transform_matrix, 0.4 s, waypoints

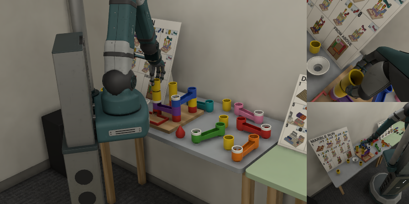R 248 414 186, -12 7 -99, 61 79 -1, 35, tips 15 21 124, 22 71 125, 4 71 125. Base. Camera -5 -1346 855, 12 91 -40, 99 -16 -6
matrix: -0.781 0.614 -0.118 0.248 0.609 0.789 0.075 0.414 0.139 -0.014 -0.990 0.186; gripper: 0.035; thumb: 0.015 0.021 0.124; index: 0.022 0.071 0.125; middle: 0.004 0.071 0.125
base: 0.000 0.000 0.000

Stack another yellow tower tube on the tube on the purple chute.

matrix: -0.782 0.612 -0.117 0.247 0.608 0.791 0.074 0.415 0.138 -0.013 -0.990 0.176; gripper: 0.020; thumb: 0.015 0.024 0.124; index: 0.022 0.069 0.125; middle: 0.004 0.070 0.125
